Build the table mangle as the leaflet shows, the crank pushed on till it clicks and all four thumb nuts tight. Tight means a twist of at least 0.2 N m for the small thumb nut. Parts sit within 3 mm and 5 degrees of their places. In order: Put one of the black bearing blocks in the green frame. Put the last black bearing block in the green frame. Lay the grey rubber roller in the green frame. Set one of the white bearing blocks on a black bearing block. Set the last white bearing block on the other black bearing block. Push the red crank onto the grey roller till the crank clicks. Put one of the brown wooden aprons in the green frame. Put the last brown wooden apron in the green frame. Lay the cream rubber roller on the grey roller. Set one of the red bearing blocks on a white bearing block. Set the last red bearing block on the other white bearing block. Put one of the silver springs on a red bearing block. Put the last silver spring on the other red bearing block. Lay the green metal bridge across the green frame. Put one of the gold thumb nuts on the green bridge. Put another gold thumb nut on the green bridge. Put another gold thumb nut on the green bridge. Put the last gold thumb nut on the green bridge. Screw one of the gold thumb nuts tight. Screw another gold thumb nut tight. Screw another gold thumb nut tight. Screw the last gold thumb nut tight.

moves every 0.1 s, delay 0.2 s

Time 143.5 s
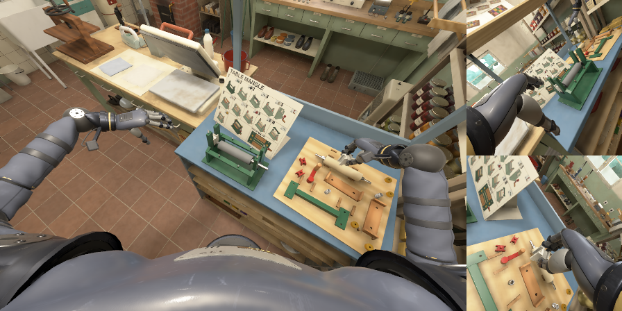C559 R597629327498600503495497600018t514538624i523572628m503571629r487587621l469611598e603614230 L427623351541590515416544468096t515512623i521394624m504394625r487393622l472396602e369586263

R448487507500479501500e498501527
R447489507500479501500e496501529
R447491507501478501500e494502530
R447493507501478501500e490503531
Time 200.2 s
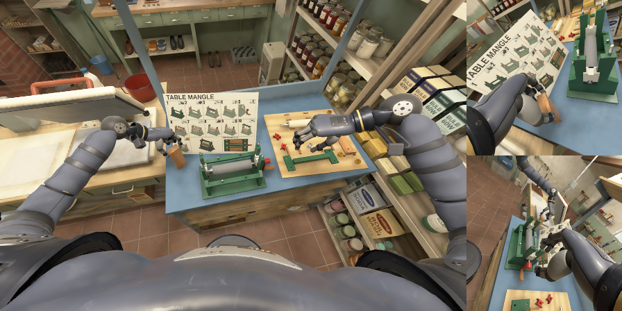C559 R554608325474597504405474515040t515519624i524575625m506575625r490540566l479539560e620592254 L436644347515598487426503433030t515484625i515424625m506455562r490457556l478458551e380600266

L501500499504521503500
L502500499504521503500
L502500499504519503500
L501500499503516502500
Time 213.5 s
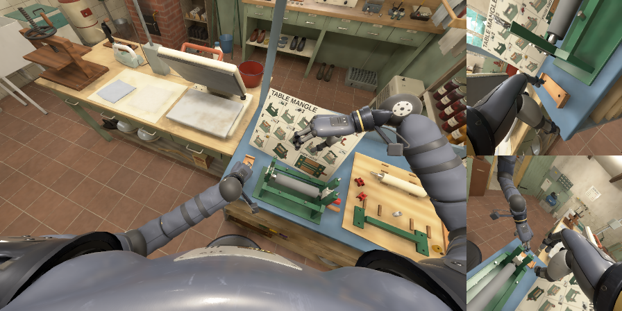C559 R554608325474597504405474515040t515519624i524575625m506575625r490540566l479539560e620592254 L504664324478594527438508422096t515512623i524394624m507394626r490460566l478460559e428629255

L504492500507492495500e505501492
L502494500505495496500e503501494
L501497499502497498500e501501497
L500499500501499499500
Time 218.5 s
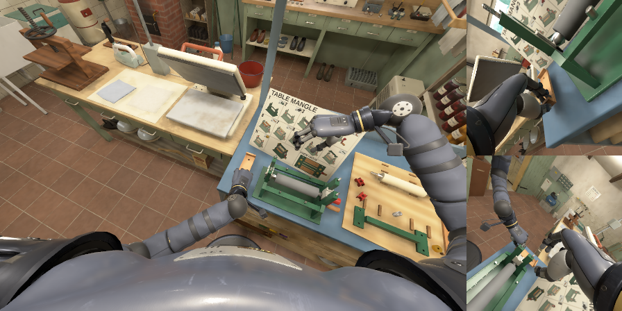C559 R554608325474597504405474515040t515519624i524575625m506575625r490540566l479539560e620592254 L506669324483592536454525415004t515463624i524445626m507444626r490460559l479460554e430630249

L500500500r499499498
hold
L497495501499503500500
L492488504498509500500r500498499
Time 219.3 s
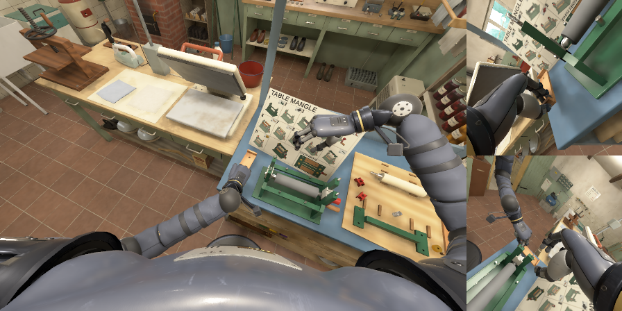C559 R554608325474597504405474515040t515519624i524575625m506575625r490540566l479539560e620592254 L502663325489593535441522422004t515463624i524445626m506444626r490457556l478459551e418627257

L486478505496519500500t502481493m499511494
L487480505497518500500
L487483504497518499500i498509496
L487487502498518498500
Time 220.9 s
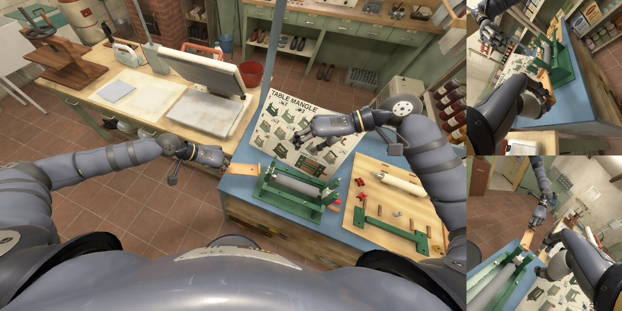C559 R554608325474597504405474515040t515519624i524575625m506575625r490540566l479539560e620592254 L483643326526595519404522520003t515463624i524445625m506445625r490457556l478459551e381585287

L493499496501517498500
L494499497500515498500
L496500498500510499500
L499500499500504500500
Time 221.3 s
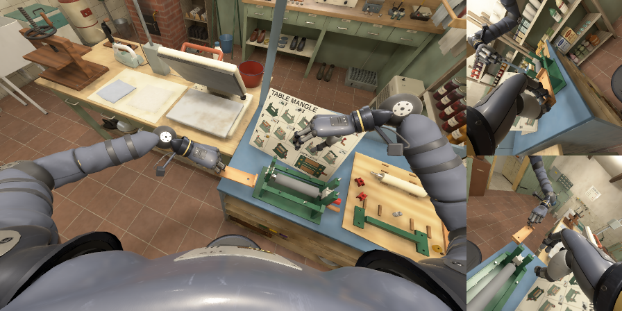C559 R554608325474597504405474515040t515519624i524575625m506575625r490540566l479539560e620592254 L480643324533594512414524545004t515463624i524444625m506445625r490457556l478458551e382586288

hold
hold
hold
L512501494
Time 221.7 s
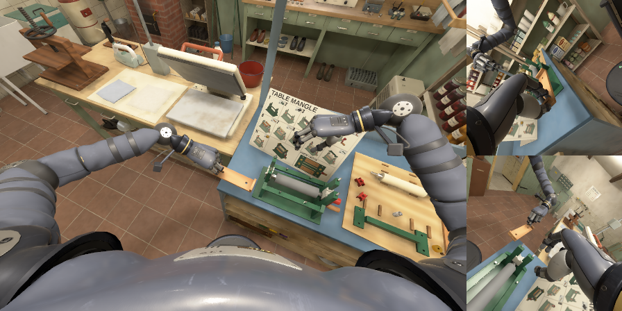C559 R554608325474597504405474515040t515519624i524575625m506575625r490540566l479539560e620592254 L480643323534593510417525550004t515463624i523444625m506445625r490457556l478459550e383586289

L525502489501500499500
L531502487501499499500
L532502486
L532502486501499499500t502486495m499509496
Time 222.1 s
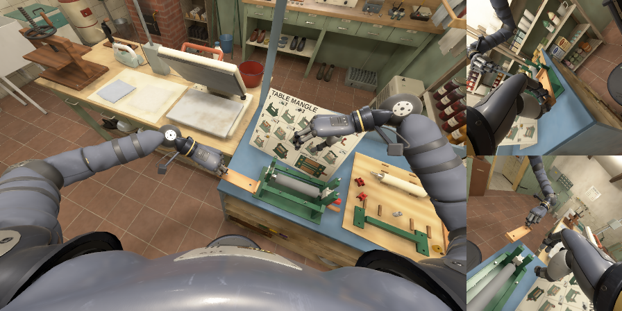C559 R554608325474597504405474515040t515519624i524575625m506575625r490540566l479539560e620592254 L487643320535593511417525550004t515463625i523444625m506445625r490457556l478459550e387589291

L531502486i499506498e516507510
L531502486500499498500t502485495i499507498m500509495e517507510
L531502486501499498500t502483494i499508497m500510494
L532502486t501485495i499507498m500509495
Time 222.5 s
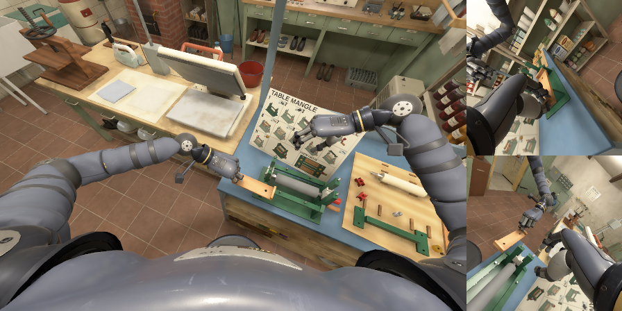C559 R554608325474597504405474515040t515519624i524575625m506575625r490540566l479539560e620592254 L501644314535593512417525549004t515463624i524444626m506445626r490457556l478459550e394593295

L532502486501499499500t501483494i498508497m499510495
L531502486t501485495i498506498m499509496
L531502486501499499500t501483494i498508497m498510495
L531502487501499498500t502481493m498511494
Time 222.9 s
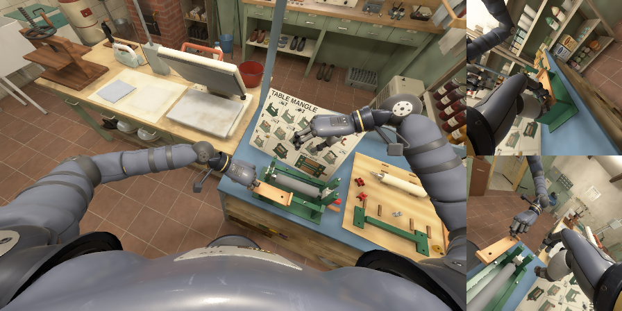C559 R554608325474597504405474515040t515519624i524575625m506575625r490540566l479539560e620592254 L515646308537592514416526548004t515463624i524445626m507445625r490457556l478459550e404597298

L531502488t502483494
L528503496t502482493
L524504504
L517503508t502484494i498507497m500510495
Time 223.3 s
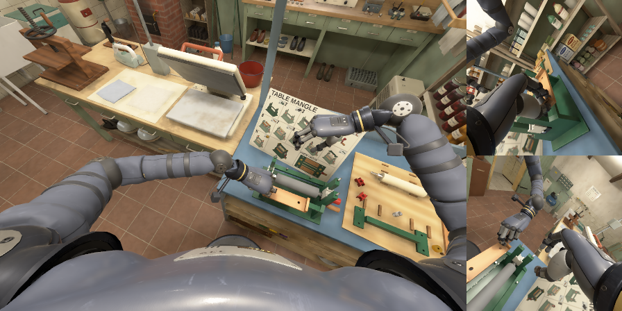C559 R554608325474597504405474515040t515519624i524575625m506575625r490540566l479539560e620592254 L529647303538591515417527548003t515463624i524445626m506445625r490457556l478459550e415602300

L510502509t501486495m500509495
L504501506501499499500t501487496i499506498m500509496
hold
hold
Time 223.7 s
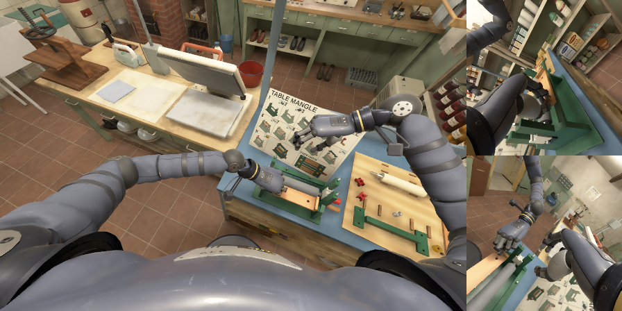C559 R554608325474597504405474515040t515519624i524575625m506575625r490540566l479539560e620592254 L536648306538591515416527548004t515463624i523445625m506445625r490457556l478459550e421603301

hold
L500503500
L500507500500499501500
L500508500
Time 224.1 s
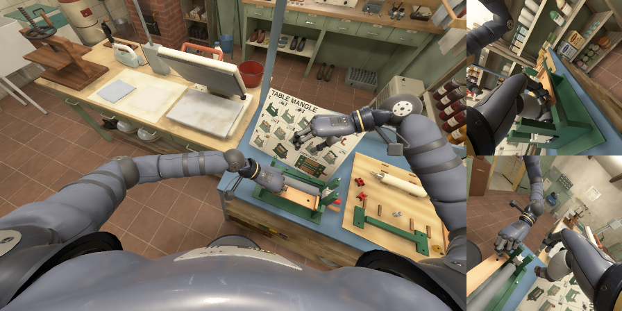C559 R554608325474597504405474515040t515519624i524575625m506575625r490540566l479539560e620592254 L536648306538591516416527547004t515463625i524445626m507445626r490457556l478459550e421603301

L500507499
L500506499
L499506500
hold
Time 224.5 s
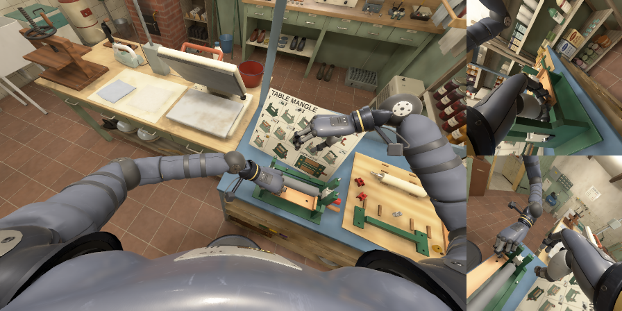C559 R554608325474597504405474515040t515519624i524575625m506575625r490540566l479539560e620592254 L536652306537591516416526547004t515463625i524445626m507445626r490457556l478459550e421605300

L500501500
hold
hold
hold
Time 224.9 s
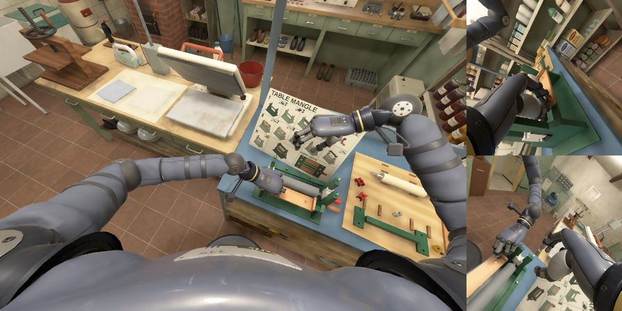C559 R554608325474597504405474515040t515519624i524575625m506575625r490540566l479539560e620592254 L536653306537591516416526547004t515463625i524445626m507445626r490457556l478459550e421605300

L499502500499500499500
L499505500
L499507500499500498500
L500506500
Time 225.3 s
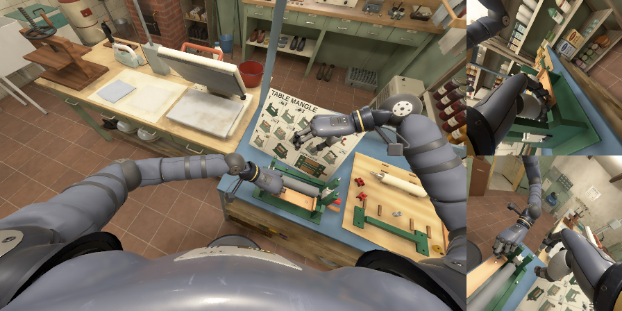C559 R554608325474597504405474515040t515519624i524575625m506575625r490540566l479539560e620592254 L536654306538591515416527546004t515463625i524445626m507445626r490457556l478459550e421605300

hold
hold
R501500499500501500500 L499501500t502487496i499505498
R507499495501505500500 Lt501494498i499502499m500504498
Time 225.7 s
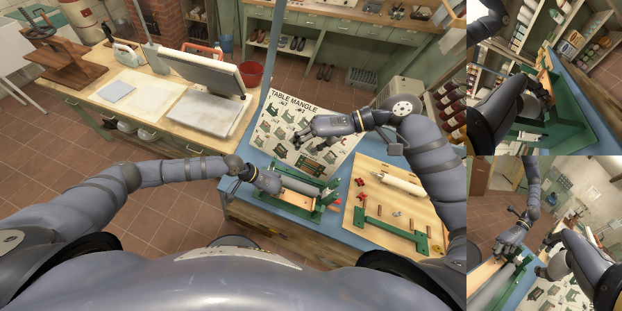C559 R554608325474597504405474515040t515519624i524575625m506575625r490540566l479539560e620592254 L536656306539591515416529546004t515463625i524445626m507445626r490457556l478459550e421606299

R513498490503509500500 Lt500501500i500499500m500499500
R518497486504512501500 L500501499t500502500i500499500m500498500
R521495483504514501500 Lt500503500i500498500m500498500
R522495482504516500500e507490452 Lt500504500i500496500m500497500
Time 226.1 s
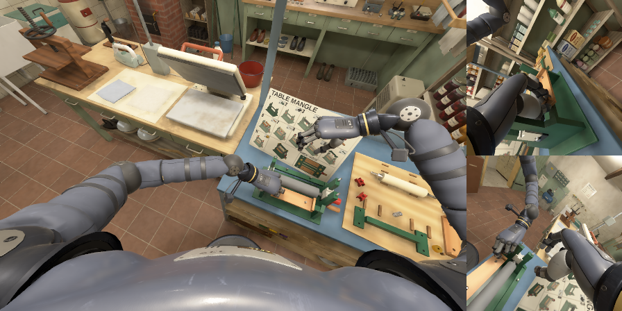C559 R558607322475596509407473523040t515519624i524575625m506575625r490540566l479539560e625587243 L536656306539591515416529546006t515464625i524443626m507443626r490457556l478459550e421606298

R522495483504516500500e494509454 Lt500507500i500492500m500493500r500502502l500501502
R524496482504517501500 L500493500t500505500i500492500r500501504l501502505
R527496480504519501500 L499485500500499500500t500502500m500496500r500502507l500501504
R529496478504520500500 L496480498500493502500i500499500l501501506
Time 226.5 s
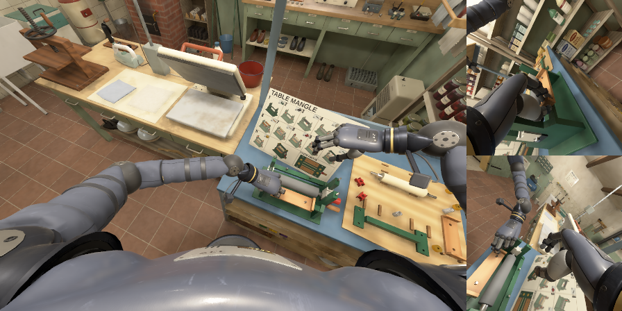C559 R568605315478595522415470543040t515519624i524575625m506575625r490540566l479539560e624588222 L536656306539591515416529546017t515470625i524438626m507438626r490458557l478459551e421606299

R530497478503520500500 L492477495499485503500i500501500r500500504
R530498478502520501500 L489475495498480504500r500500502l501501504
R530498478502520502500 L488476496498478505500i500501500r500500502l500500502
R531499479502520502500 L488477497499477505500
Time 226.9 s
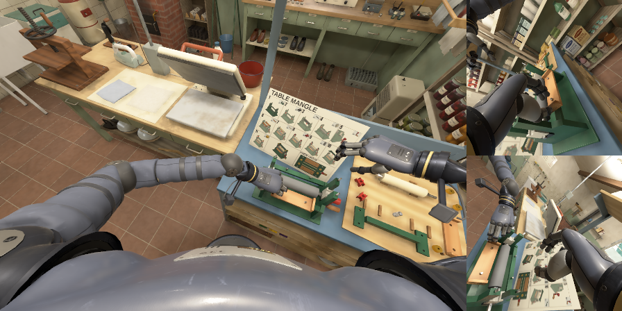C559 R582603306485593533432466565040t515519624i524575625m506575625r490540566l479539560e610597201 L533646305534592519409526533020t515470625i524435626m507436626r490459563l479461558e416607296

R532500479501520502500 L489477497499476505500r500501501
R532500479500519503500 L485476499497477505500r500501501
R532500480500519503500 L479475503494478505500
R530501480500520503500 L470478511489484503500r500500501
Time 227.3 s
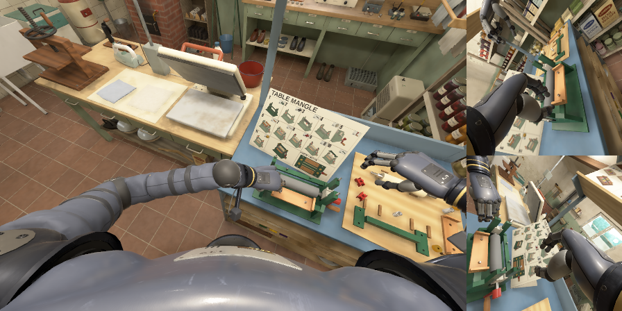C559 R596602296493592539456462581040t515519624i524575625m506575625r490540566l479539560e596601188 L527636304519595526402520499020t515470625i524436626m507436626r490459565l478461559e417614287

R528501480500519504500 L460482520483493499500
R526501480499519505500 L454485527480499497500
R525502480499520505500 L453485529479500496500
R524503480499520505500 L453486529479501496500
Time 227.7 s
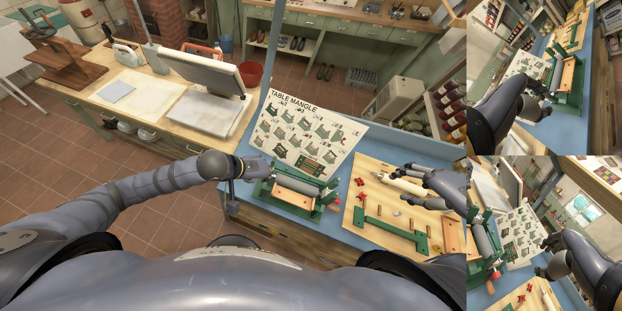C559 R609602287499591541484460590040t515519624i524575625m506575625r490540566l479539560e584602182 L512627310513599509404515477020t515470625i524436626m507436626r490460566l478461559e405608289

R524503480499519506500 L454486528479501495500
R522503480499519507500 L454486527480500495500
R520504480499519507500 L454488527483500495500
R518504480499519507500 L452492525489500495500
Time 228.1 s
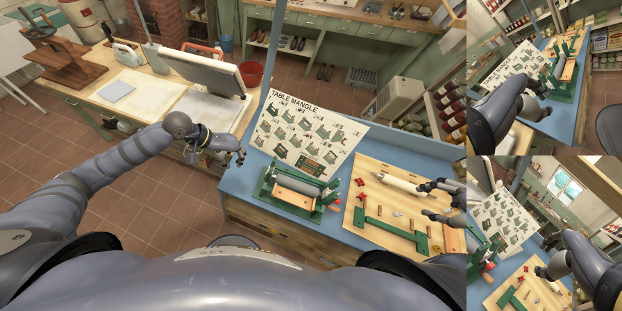C559 R620603278503592539515461591040t515519624i524575625m506575625r490540566l479539560e576603178 L492621321520596478405513473020t515470625i524436626m507436626r490460566l478461559e391596288

R517503481498518508500 L450496522496498495500
R516503482498517507500 L450501518503497495500
R515503483499516506500 L450504516510496496500
R513503485499513505500 L450506515515495496500
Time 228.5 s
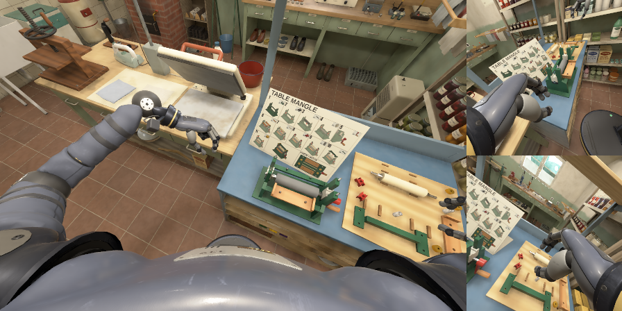C559 R628605269502593537545466583040t515519624i524575625m506575625r490540566l479539560e572603175 L470617331528590467407518469020t515470625i524436626m507436626r490460566l478461559e382591282

R510502488499511504500 L449507515516494496500
R506501493500507503500 L449508515516494496500
L450508515517495496500
L454508514516495496500
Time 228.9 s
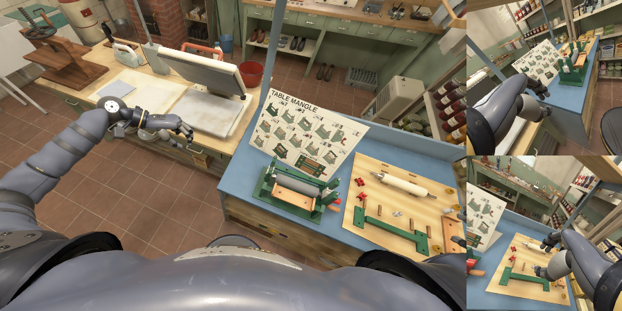C559 R633606263502593535562471573040t515519624i524575625m506575625r490540566l479539560e569603175 L448620340536593490411531467020t515470625i524436626m507436626r490460566l478461559e372587268

L461507512513495497500
L475505507509497499500
L490502503
hold
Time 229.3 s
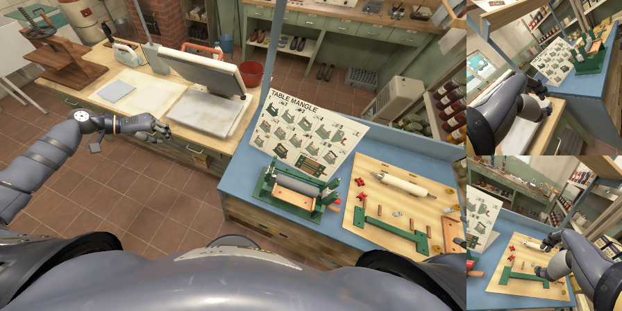C559 R634606263502593536563471572040t515519624i524575625m506575625r490540566l479539560e569603175 L429623346541590513416543468020t515470625i524436626m507436626r490460566l478461559e369586259

hold
hold
hold
L500500499 B500500501
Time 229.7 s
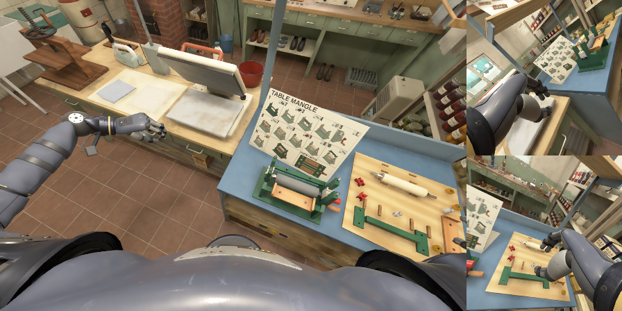C559 R634606263502593536563471572040t515519624i524575625m506575625r490540566l479539560e569603175 L428623347541590515415543469020t515470625i524436626m507436626r490460566l478461559e369586259

B500500506
B500500514
B500500522
B500500530
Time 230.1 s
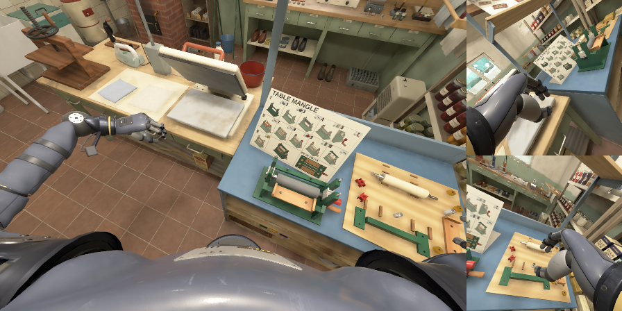C559 R634606263502593536563471572040t515519624i524575625m506575625r490540566l479539560e569603175 L428623347541590515415543469020t515470625i524436626m507436626r490460566l478461559e369586259

R499500501 L499500499 B500500537
B500500545
L499500500 B500500552
B500500558
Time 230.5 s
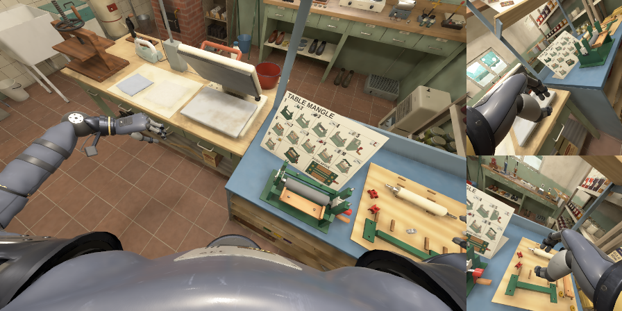C559 R634606263502593536563471572040t515519624i524575625m506575625r490540566l479539560e569603175 L428623346541590515415543469020t515470625i524436626m507436626r490460566l478461559e369586259

B500500563
B500500567
B500500572
R500500500 L499500499 B500500575
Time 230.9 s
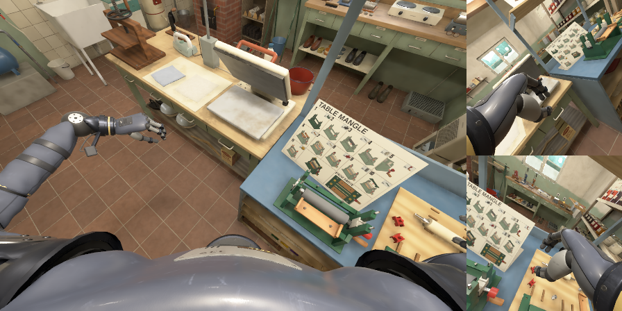C559 R634606263502593536563471572040t515519624i524575625m506575625r490540566l479539560e569603175 L428623346541590515415543469020t515470625i524436626m507436626r490460566l478461559e369586259

B500500578
B500500580
R500500500 B500500581
B500500581
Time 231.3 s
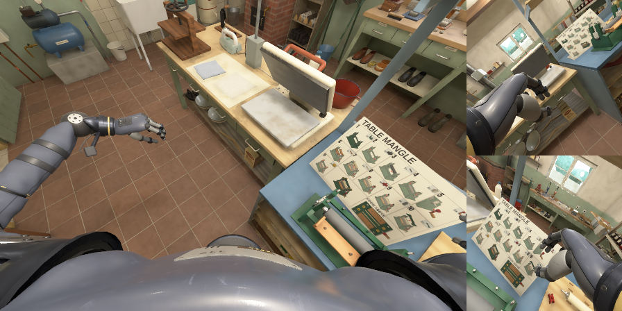C559 R634606263502593536563471572040t515519624i524575625m506575625r490540566l479539560e570603175 L428623346541590515415543469020t515470625i524436626m507436626r490460566l478461559e369586258

B500500581
B500500579
B500500576
R500500500 B500500573
